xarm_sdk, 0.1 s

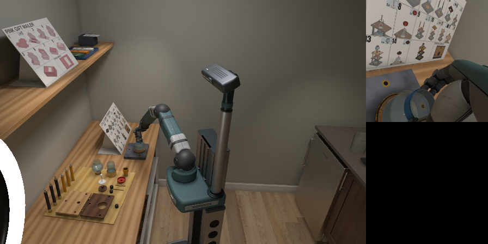R 210 -689 126, 0 0 -100, 19 -98 0, 48, tips 16 11 125, 24 73 125, 6 74 125. Base. Camera 454 1134 1252, -28 -84 -47, -96 29 4
arm.set_servo_cartesian([209.5, -688.9, 126.1, 179.9, 0.0, 11.1])
arm.set_gripper_position(421)
arm.move_thumb(16.1, 11.0, 124.7)
arm.move_index(24.2, 73.4, 125.4)
arm.move_middle(6.2, 73.8, 124.9)
base.move(0.0, 0.0, 0.0)

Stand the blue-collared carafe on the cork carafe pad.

arm.set_servo_cartesian([209.8, -691.3, 125.0, 179.7, 0.5, 11.6])
arm.set_gripper_position(293)
arm.move_thumb(17.5, 35.7, 120.7)
arm.move_index(22.9, 60.0, 122.5)
arm.move_middle(6.4, 62.3, 121.7)
